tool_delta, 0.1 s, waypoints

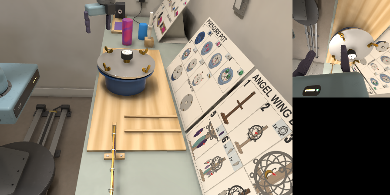R -127 326 870, 1 100 0, 82 0 58, 72. Base. Camera 549, 5 60 79, 100 -8 0

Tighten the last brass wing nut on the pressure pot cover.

R524488447501500488500 B500500500
